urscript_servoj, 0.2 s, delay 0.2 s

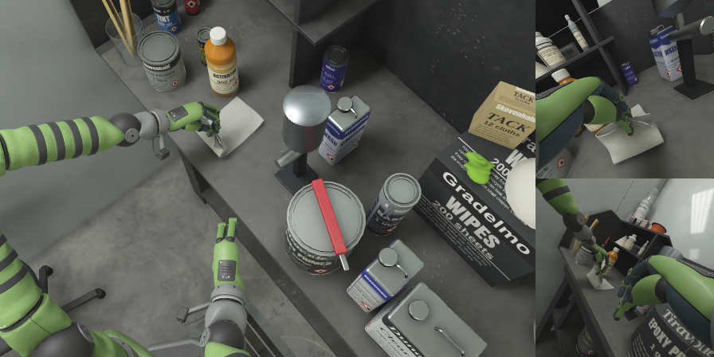R joints -32 24 18 131 -161 35 146, 462 196 160, 39 42 -82, 56 60 58, 24, tips 15 22 147, 23 61 143, 6 61 143. L joints -90 -28 -109 115 -27 -1 -20, 618 483 79, 39 -13 -91, -92 1 -40, 2, tips 14 -33 146, 24 -49 144, 6 -51 145. Torso joints 501. Camera 344 -68 1182, 25 29 -92, 77 -64 0
servoj([-0.5521, 0.4253, 0.3193, 2.2821, -2.8052, 0.6052, 2.5468]) # right
rq_move(203) # right
set_thumb([0.015, 0.022, 0.147]) # right
set_index([0.023, 0.061, 0.143]) # right
set_middle([0.006, 0.061, 0.143]) # right
servoj([-1.5638, -0.4951, -1.8961, 2.0086, -0.4652, -0.0169, -0.3514]) # left
rq_move(251) # left
set_thumb([0.014, -0.033, 0.146]) # left
set_index([0.024, -0.049, 0.144]) # left
set_middle([0.006, -0.051, 0.145]) # left
set_torso([0.501])

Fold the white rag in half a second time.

servoj([-0.5527, 0.4253, 0.3192, 2.2815, -2.8043, 0.6041, 2.5461]) # right
rq_move(202) # right
set_thumb([0.015, 0.021, 0.146]) # right
servoj([-2.0304, -0.5594, -2.2041, 1.6105, -0.6403, 0.4693, -0.0556]) # left
rq_move(255) # left
set_thumb([0.016, -0.048, 0.144]) # left
set_index([0.021, -0.038, 0.140]) # left
set_middle([0.006, -0.044, 0.141]) # left
